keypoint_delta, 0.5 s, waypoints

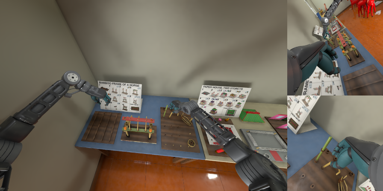R 246 699 433, -6 100 0, -18 -1 98, 24, tips 15 27 124, 23 66 125, 7 66 125, -10 40 66. L -266 513 369, 0 100 1, -100 0 0, 34, tips 15 -22 124, 24 -72 126, 7 -72 125, -10 -40 66. Base. Camera 855, 0 76 65, 100 0 0

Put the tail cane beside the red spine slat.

R504543500503501495503501504t501500500i500500500m500500500r500500500 L500500501499500499499500500t500500500i500500500m500499500r500500500 B500500500
